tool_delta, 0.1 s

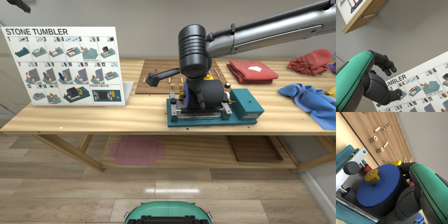R 111 266 320, 44 90 2, -4 0 100, 96, tips 15 -20 120, 21 112 120, 4 110 123, -13 108 121, -28 105 102. L -335 22 374, -9 87 48, 15 49 -86, 38, tips 15 -20 125, 24 -73 125, 6 -73 125, -10 -40 66, -21 -39 59. Base. Head 0 34. Camera 374, 0 76 65, 100 0 0

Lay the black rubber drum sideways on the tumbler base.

R500500499500500500500t501500500i500501500m500502499r500504498l501504497 L500500500500500500499t500500500i500500500m500500500r500500500l500500500 B500500500
